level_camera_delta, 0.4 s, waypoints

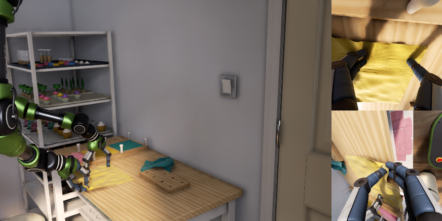R -348 578 1246, 39 86 35, -76 51 -40, 0, tips 0 -6 147, 12 6 147, -12 5 149. L -339 586 1472, 0 100 -1, 78 1 63, 91, tips 0 55 146, 12 -53 146, -12 -53 147. Base. Camera 1383, -1 21 98, 100 3 0

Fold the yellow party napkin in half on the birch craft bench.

R500500500t500513494i500493497m500488495 L503502503500500500499t500500501i500502500m500501500
